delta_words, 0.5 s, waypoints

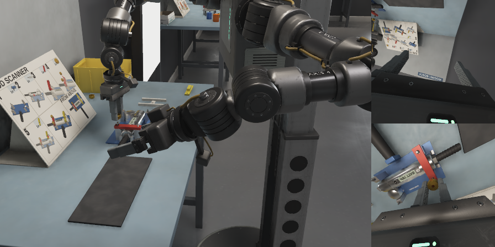R -238 548 1249, 0 100 -1, -38 -1 -92, 23. L -113 376 730, -79 46 41, -46 0 -89, 110. Base. Camera 647, 0 42 91, 100 1 0

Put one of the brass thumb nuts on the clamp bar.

R left 1 down 10 tipaway 1 close 23 L right 0 B500500500
